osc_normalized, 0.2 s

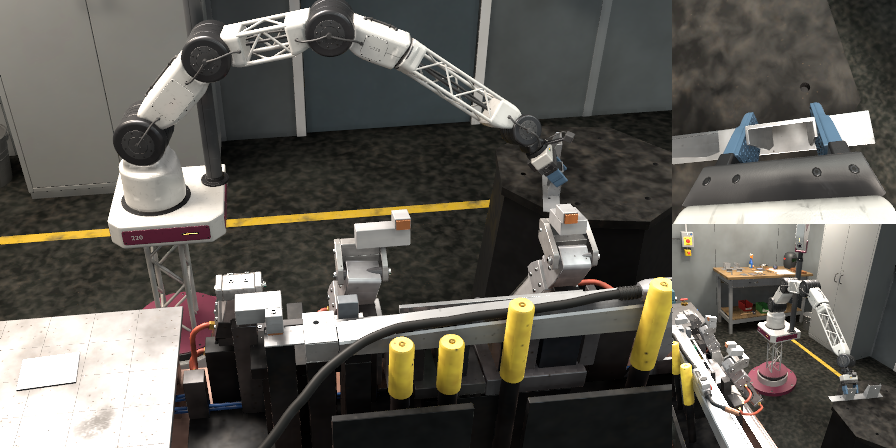R 212 1211 790, 22 64 -74, 95 -30 3, 60. Camera 2111 384 2010, -82 7 -57, 10 99 -2

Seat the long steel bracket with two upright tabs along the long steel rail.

[-0.002, -0.004, 0.143, 0.004, 0.000, -0.002, -0.06]
